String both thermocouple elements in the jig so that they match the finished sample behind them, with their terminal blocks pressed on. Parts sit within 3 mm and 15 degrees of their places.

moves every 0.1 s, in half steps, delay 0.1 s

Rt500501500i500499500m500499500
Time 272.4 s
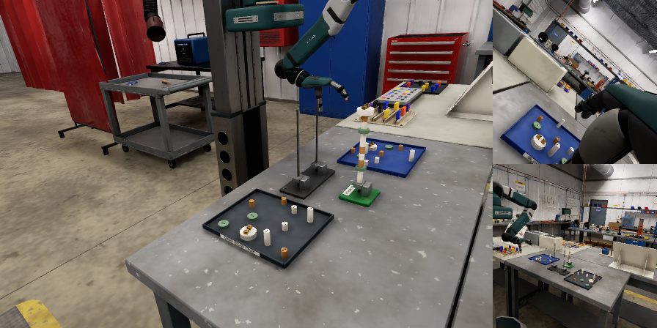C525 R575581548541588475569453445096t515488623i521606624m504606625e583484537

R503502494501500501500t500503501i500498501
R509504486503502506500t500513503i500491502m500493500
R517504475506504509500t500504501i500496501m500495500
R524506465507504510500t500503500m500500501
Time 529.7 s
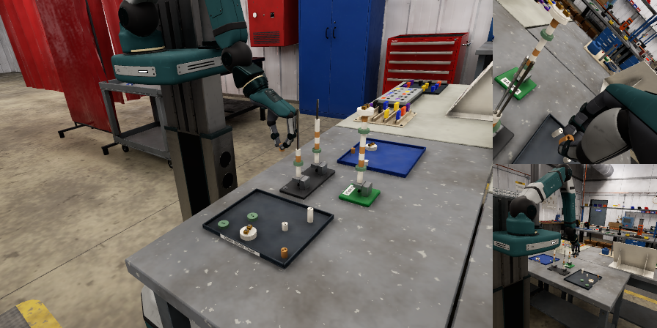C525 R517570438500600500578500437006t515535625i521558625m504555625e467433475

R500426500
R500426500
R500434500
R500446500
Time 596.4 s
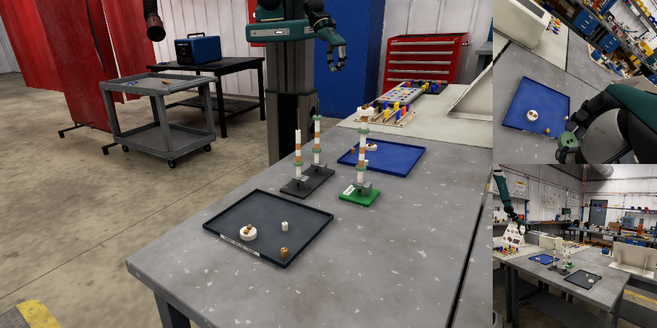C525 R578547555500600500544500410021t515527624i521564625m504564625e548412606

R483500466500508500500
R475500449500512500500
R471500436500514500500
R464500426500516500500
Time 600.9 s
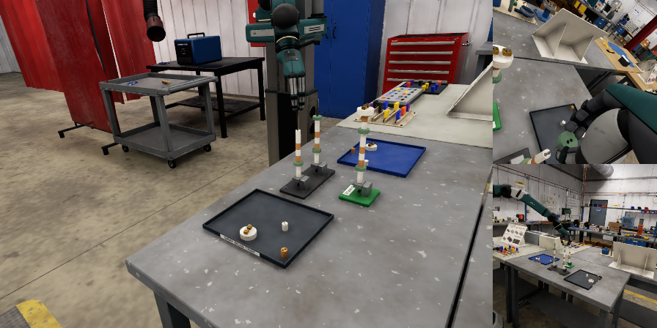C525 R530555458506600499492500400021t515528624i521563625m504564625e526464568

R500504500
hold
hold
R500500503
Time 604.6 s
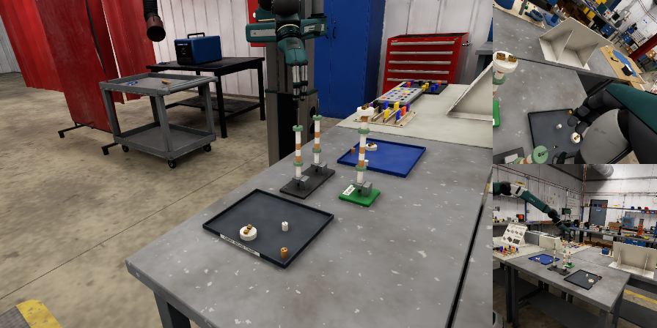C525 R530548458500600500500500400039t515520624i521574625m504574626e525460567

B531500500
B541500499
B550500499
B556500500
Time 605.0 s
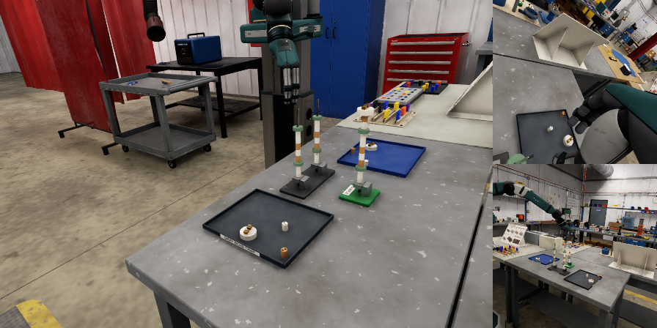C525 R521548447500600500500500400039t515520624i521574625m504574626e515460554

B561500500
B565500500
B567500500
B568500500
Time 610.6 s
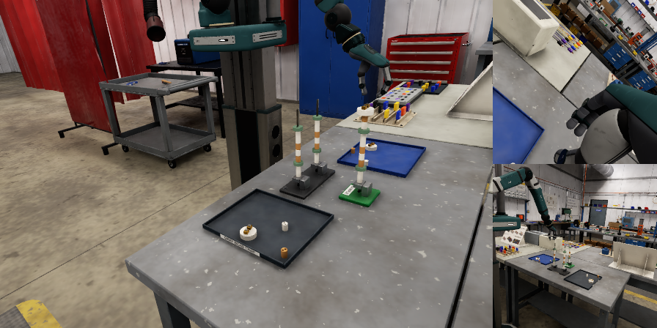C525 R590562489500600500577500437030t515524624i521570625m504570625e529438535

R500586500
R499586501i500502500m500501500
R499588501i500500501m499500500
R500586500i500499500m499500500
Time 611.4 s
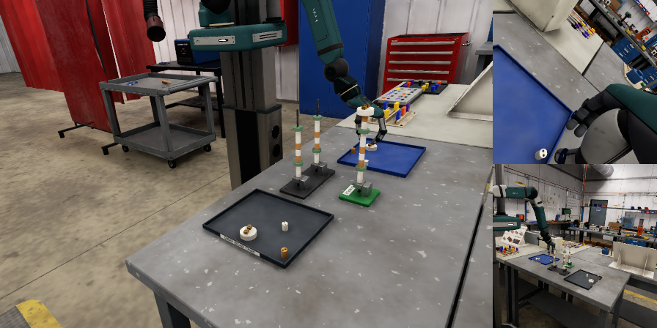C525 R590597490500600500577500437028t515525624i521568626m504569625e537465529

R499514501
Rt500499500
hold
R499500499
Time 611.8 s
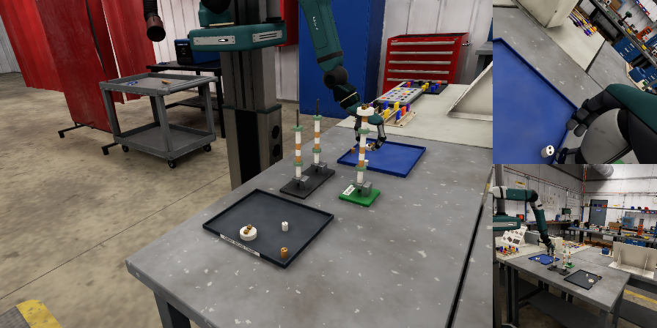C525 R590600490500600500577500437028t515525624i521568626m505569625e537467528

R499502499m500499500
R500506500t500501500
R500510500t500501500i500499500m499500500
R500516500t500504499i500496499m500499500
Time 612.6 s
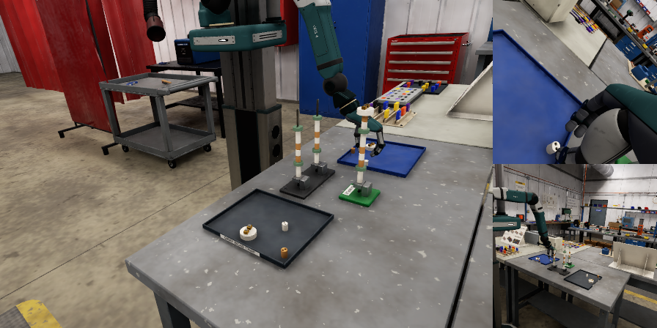C525 R590607489500600500577500437023t515528624i521565625m504568625e537474528

R500530500t500500501i500501501m500498501
R500526500t500502500i500499500m501500500
R500520500t500505499i500497499m500499499
R499514501t500499500i500501500m500499500
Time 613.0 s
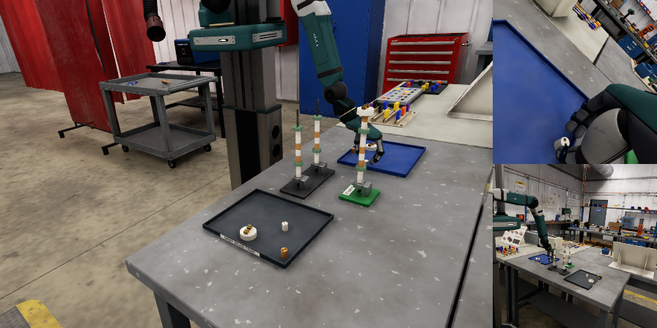C525 R590613489500600500577500437020t515530624i521564625m504567625e537479528

R500508500t500498501
R500506500i500502501
hold
hold
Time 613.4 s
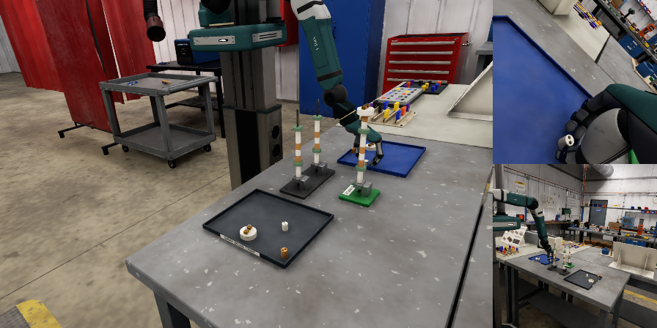C525 R590614489500600500577500437022t515528625i521565626m504565625e537481528

hold
Rt500507500i500494500m500495500
hold
Rt500506500i500494500m500495500
Rt500506500i500494500m500495500
Rt500502500i500494500m500495500
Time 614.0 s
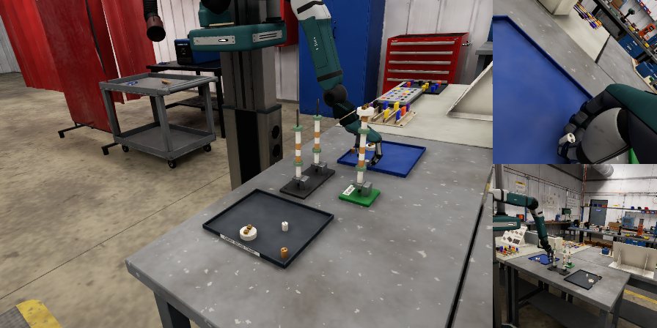C525 R590614489500600500577500437011t515534625i521559626m504560625e537481528

Rt500500499i500499499m500495500
Rm500495500
Rm500494500
Rt500505499i500496499m500500499
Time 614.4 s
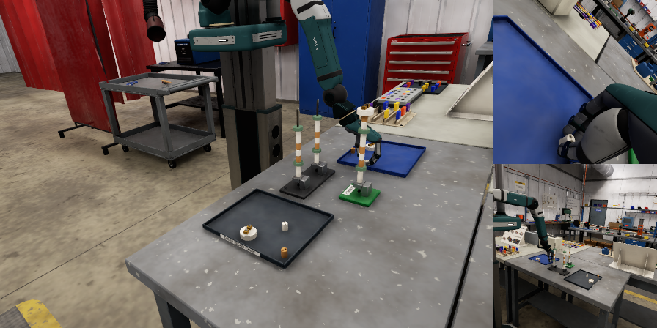C525 R590614489500600500577500437008t515533625i521558625m504555626e537481528

Rt501510498i500494499m500499498
Rt500509498
R500492500t500506498i499496499
R500480500t500505499
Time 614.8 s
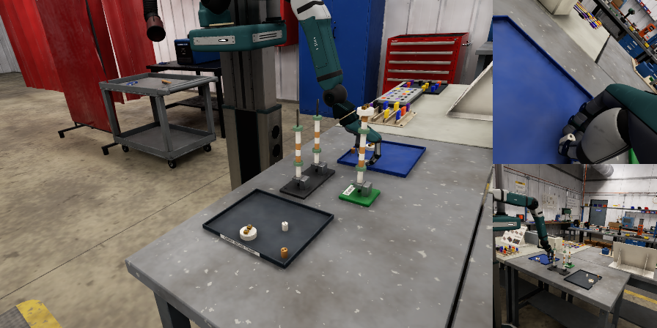C525 R590614489500600500577500437006t515535625i522557626m504555625e537480528

R499464501
R499452501
R500442500
R500436500
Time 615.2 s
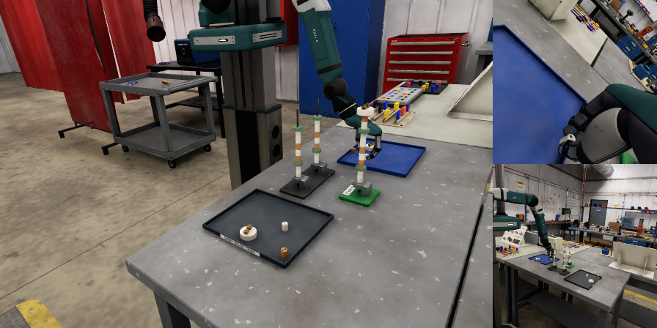C525 R590606489500600500577500437006t515535625i521557626m504555625e537471528

R500432500
R501432499
R500432500t500506498i500495498
R499432499i500496499m500499500
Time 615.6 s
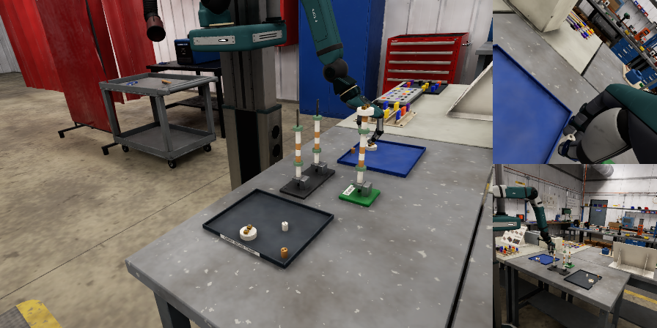C525 R590591489500600500577500437006t515535625i521557626m504555625e535457530

R499432499
R499434501
R500434500i500495498
R500434500t501505499
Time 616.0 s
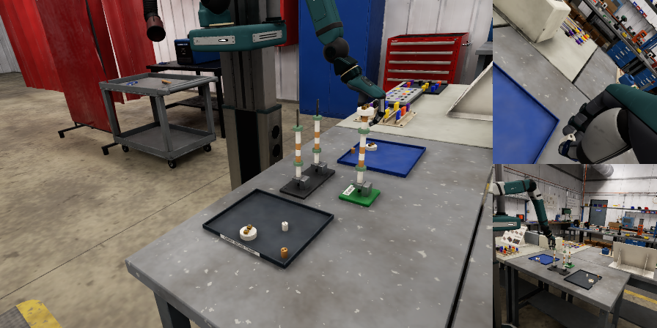C525 R589576489500600500577500437006t515535624i521557626m504556626e532445532

R500432500
R501432501
R501434501
R500434500
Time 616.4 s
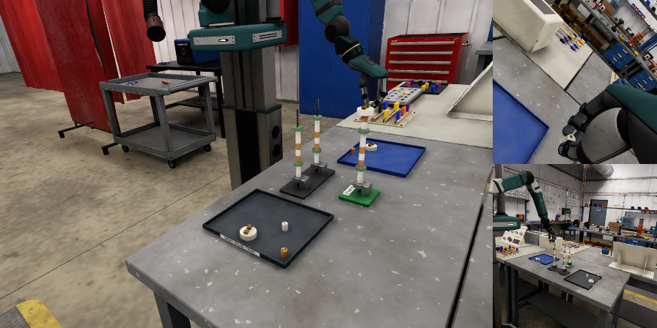C525 R590562489500600500577500437006t515535625i522556625m504555626e527434536

R499438501
R499446501
R500458500
R500470500
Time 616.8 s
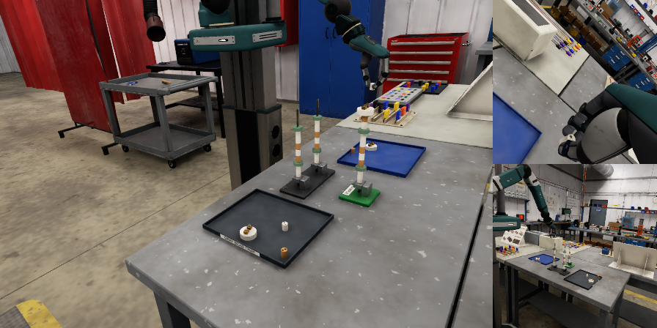C525 R590549489500600500577500437006t515535625i522556625m504555626e523426540

R500480500
R500492500
hold
hold
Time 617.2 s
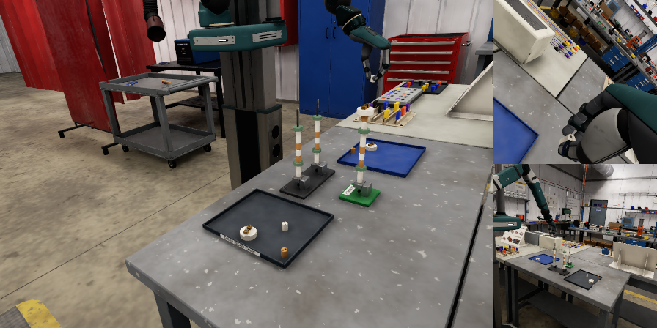C525 R590546489500600500577500437006t515535625i522556625m504555626e522425541

B503500500
B511500500
B522500500
B534500500
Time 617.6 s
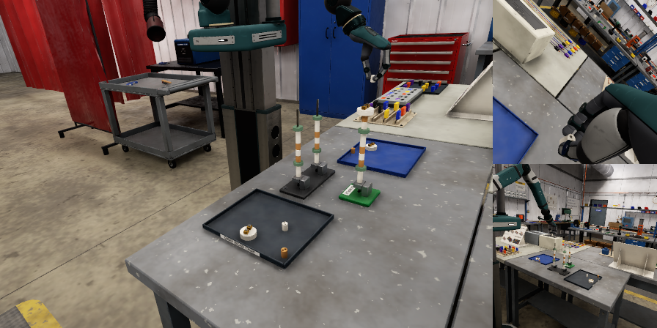C525 R588546487500600500577500437006t515535625i522556625m504555626e519425537

B544500500
B552500500
B559500501
B563500501
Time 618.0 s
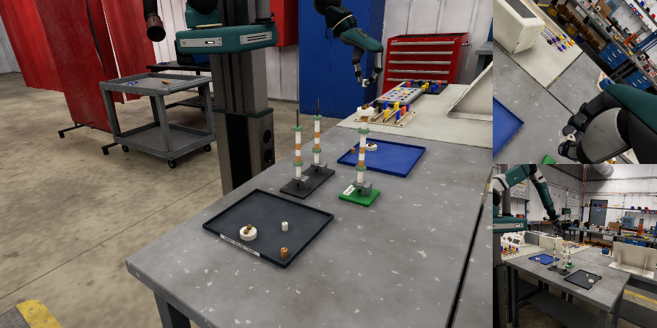C525 R576546471500600500577500437006t515535625i522556625m504555626e505425520

B565500501
B565500500
B563500500
B558500500
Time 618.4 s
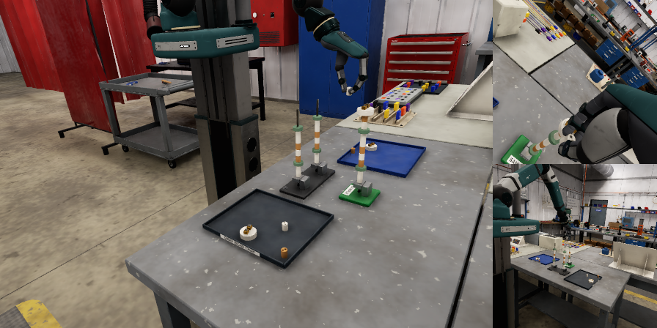C525 R558546449500600500577500437006t515535625i522556625m504555626e488425498

B551500501
B543500501
B532500500
B521500500
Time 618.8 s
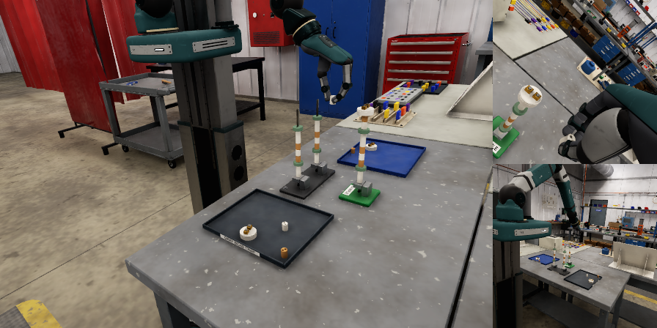C525 R546546433500600500578500437006t515535625i522556625m504555626e477425483

B509500500
B505500506
B510500516
B519501530
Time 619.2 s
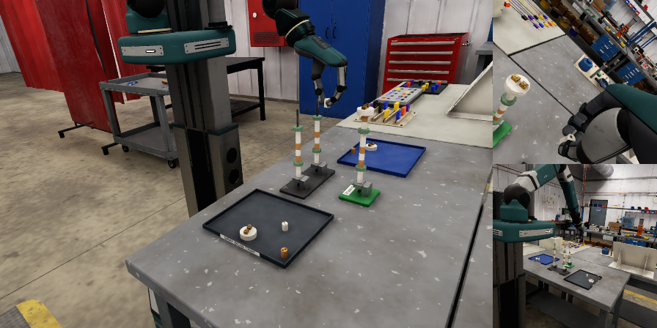C525 R544546431500600500578500438006t515535625i522556625m504555626e475425480

R496500496 B527501542
R499500499 B534502552
B540502561
R501500501 B545503568
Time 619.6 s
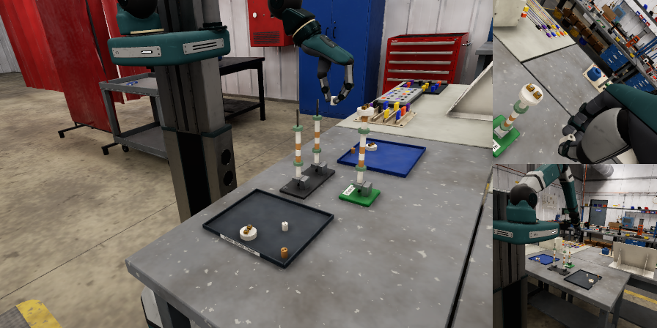C525 R550546436500600500586500449006t515535625i522556625m504555626e475425475

B548503573
R500500500 B549503576
B550504576
B549504575
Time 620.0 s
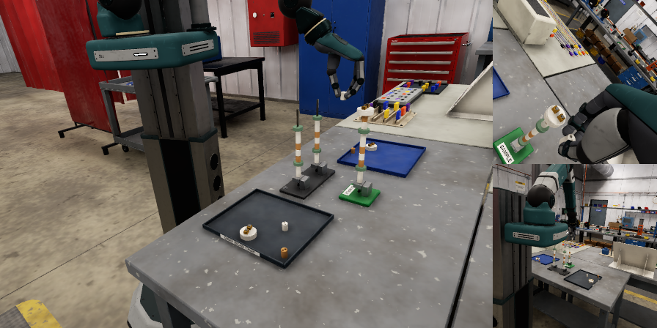C525 R558546447500600500595500469006t515535625i522556625m504555626e476425468

B546503569
B541503561
B536502554
B529502544
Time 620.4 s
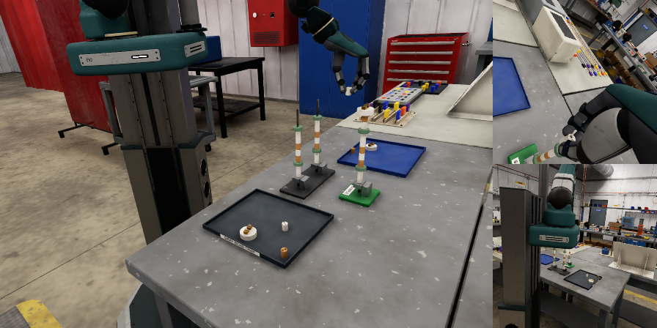C525 R563546458500600500599500490006t515535625i522556625m504555626e478425462

R500500500 B522501533
B514501520
R499498499 B506501508
hold
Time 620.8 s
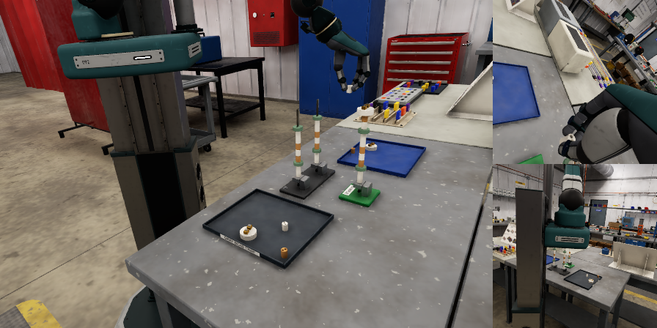C525 R565546461500600500600500498006t515535625i522556625m504555626e479425460

R499500501
hold
hold
hold
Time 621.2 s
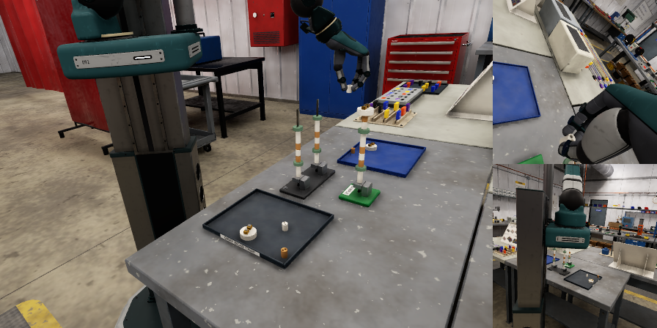C525 R564546461500600500600500498006t515535625i522556625m504555626e479425460

hold
R490500513500498500500
R477502525500496500500
R466502536499492499500
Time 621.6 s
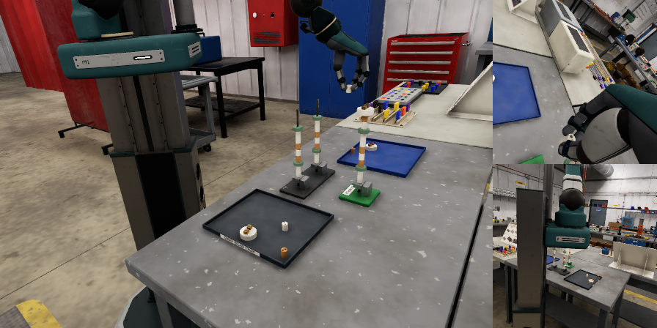C525 R563546463500600500600500499006t515535625i522556625m504555626e479424461

R456502546499490499500
R451502553500488500500
R450504555500488500500
R454508551500488500500
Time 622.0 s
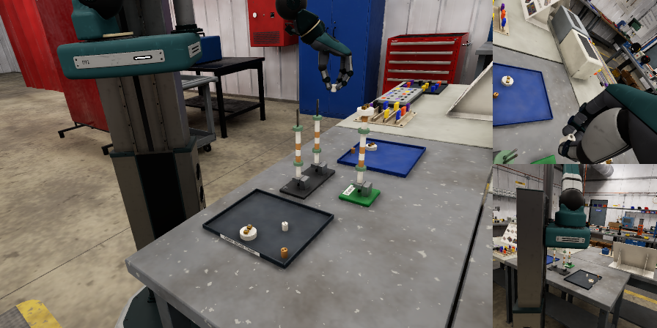C525 R554546473501600499600499507006t515535625i522556625m504555626e475421465

R463510542500490500500
R477516525
R491520511
R499516504
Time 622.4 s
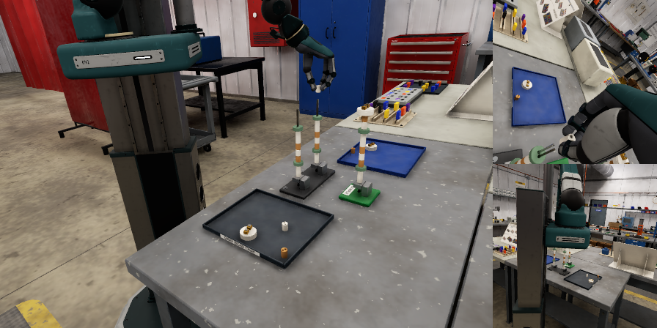C525 R547549480501600499599499513006t515535625i522556625m504555626e475421468

hold
hold
hold
hold
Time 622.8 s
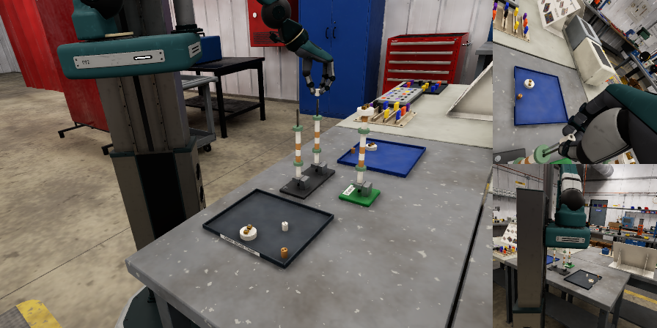C525 R547551480501600499599499513006t515535625i522556625m504555626e476421468

R500504500
R499506499500500497500
R499508499
R499508499500500497500
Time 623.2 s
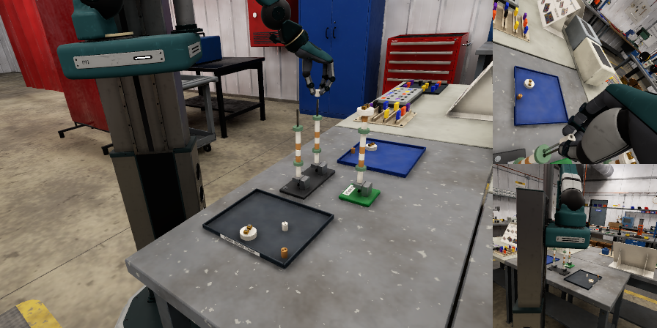C525 R547552480502600499599498513006t515535625i522556625m504555626e476422468

hold
R500502500
hold
hold
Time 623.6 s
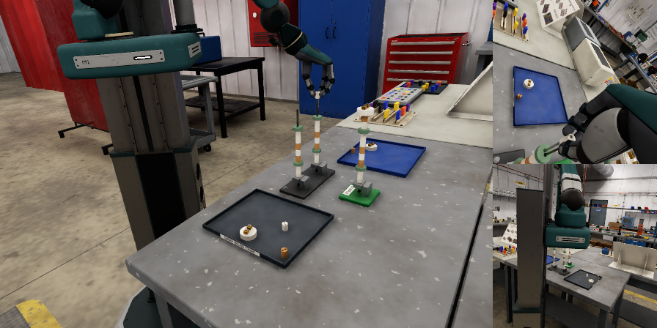C525 R547553480503600499599497513006t515535625i522556625m504555626e477423468

hold
R499500499
R499502499
R499504499
R500504500
R500504500
hold
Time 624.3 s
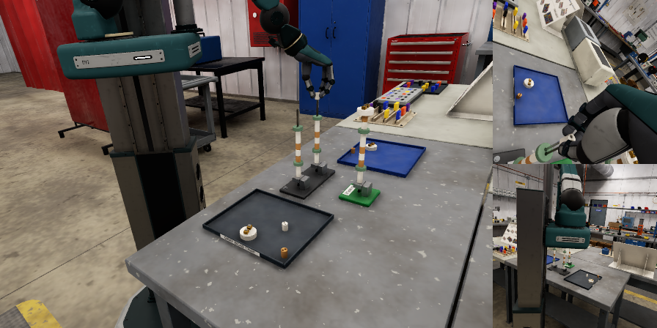C525 R547554480503600499599497513006t515535625i522556625m504555626e478423468

R499504501
hold
R500504500
hold
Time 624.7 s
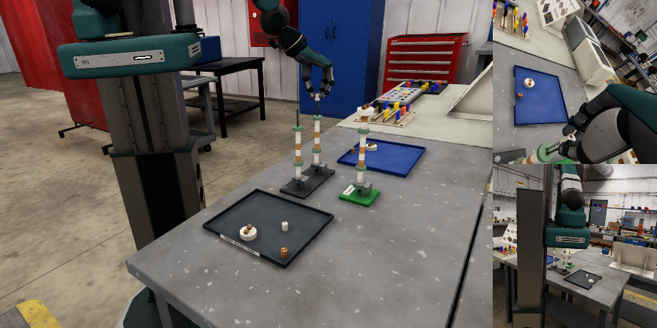C525 R547554480503600499599497513006t515535625i522556625m504555626e478424469

hold
hold
R499502501
R500506500
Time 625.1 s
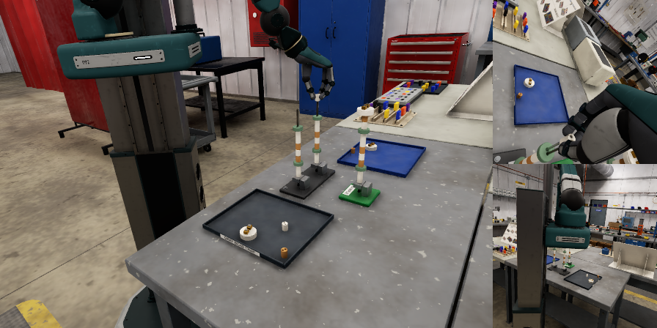C525 R547555480503600499599497513006t515535625i522556625m504555626e478424469

R500508500
R500510500
R500510500
R500512500
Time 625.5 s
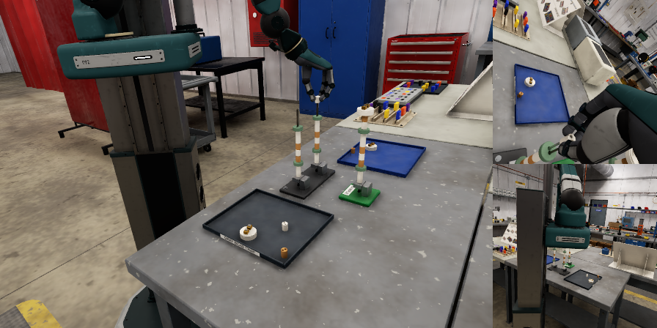C525 R547557480503600499599497513006t515535625i522556625m504555626e479426469

R500512500
R500510500
R500506500
hold
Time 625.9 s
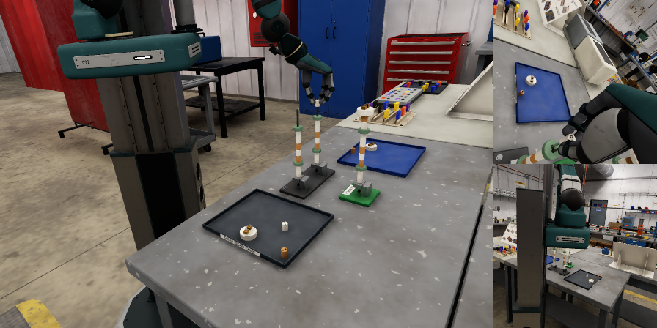C525 R547559480503600499599497513006t515535625i522556625m504555626e481427469

R499502501
hold
hold
hold
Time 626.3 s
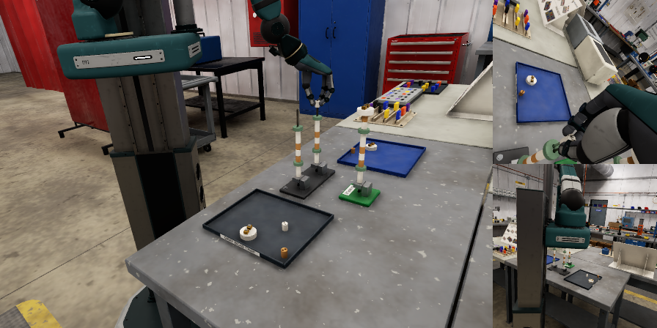C525 R547559480503600499599497513006t515535625i522556625m504555626e481427469

Rt501503499i500499499
Rt500499500i500501500m500499500
Rt500498500i500503500m500502500
Rt500496500i500504500m500505500
Rt500490499i500510500m500513500
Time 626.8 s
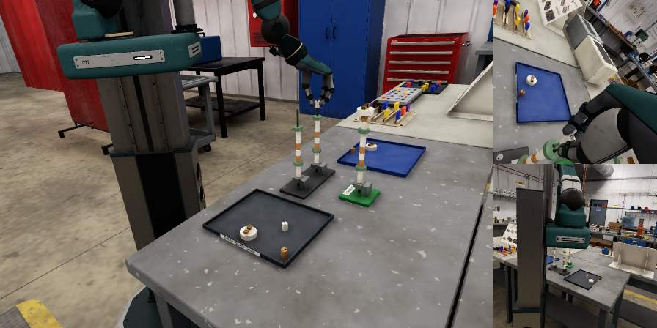C525 R547559480503600499599497513011t514532625i522558625m504558626e481427469

Ri500511501m500514500
Rm500509500
Rt501498500
hold
